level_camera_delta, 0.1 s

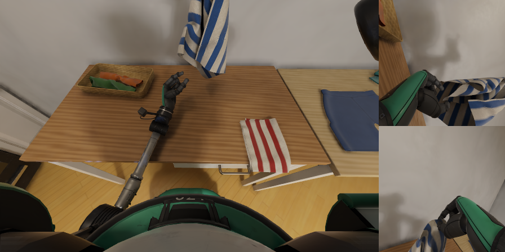R 58 -24 446, 2 78 62, 61 -50 61, 0, tips 13 40 123, 17 54 124, 6 45 63, -10 43 56, -22 41 51. L -25 318 427, 76 -55 35, 42 0 -91, 18, tips 15 -24 124, 15 -70 125, 6 -43 74, -10 -40 66, -21 -39 60. Base. Head 0 52. Camera 1308, 0 84 54, 100 0 0

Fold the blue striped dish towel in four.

R500500500t504512495i502488495m500500500r500500500l501499500 L508498508499502502501t500500500i500500500m500500500r500500500l500500500 B500500500 E500500
